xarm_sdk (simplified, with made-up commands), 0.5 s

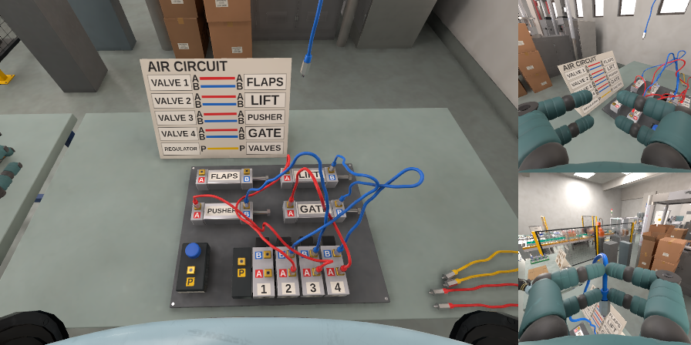R 518 -172 1618, 60 80 -6, 80 -60 1, 0, tips 19 -7 109, 19 8 109, -19 10 107, -19 -10 108. L 375 401 1164, 67 -71 -21, -73 -68 1, 26, tips 19 21 109, 19 -21 109, -19 -21 109, -19 21 109. Base. Head 0 57. Camera 123 1 1478, 54 0 -84, 0 -100 0
right.set_servo_cartesian([518.1, -172.1, 1618.5, 173.2, -86.7, 59.8])
right.set_gripper_position(0)
right.move_thumb(18.6, -6.6, 108.7)
right.move_index(18.6, 8.2, 108.9)
right.move_middle(-18.6, 10.2, 107.4)
right.move_ring(-18.6, -10.3, 107.6)
left.set_servo_cartesian([374.6, 400.5, 1164.2, 178.1, -77.9, -45.0])
left.set_gripper_position(201)
left.move_thumb(18.6, 21.1, 109.2)
left.move_index(18.6, -21.5, 109.2)
left.move_middle(-18.6, -21.2, 108.7)
left.move_ring(-18.6, 21.2, 109.0)
base.move(0.0, 0.0, 0.0)
head.move(0.0, 57.1)

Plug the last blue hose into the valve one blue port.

right.set_servo_cartesian([517.2, -171.2, 1619.0, 172.7, -86.7, 60.3])
right.move_thumb(18.6, 2.5, 101.1)
right.move_index(18.6, -5.6, 97.9)
right.move_middle(-18.6, -1.6, 98.7)
right.move_ring(-18.6, 1.9, 98.6)
left.set_servo_cartesian([374.0, 401.2, 1164.2, 178.3, -77.8, -45.2])
left.set_gripper_position(203)
left.move_thumb(18.6, 21.7, 109.2)
left.move_index(18.6, -22.4, 108.9)
left.move_middle(-18.6, -21.0, 108.7)
left.move_ring(-18.6, 21.6, 109.0)
base.move(-3.7, 9.9, 0.1)
head.move(-0.1, 57.0)
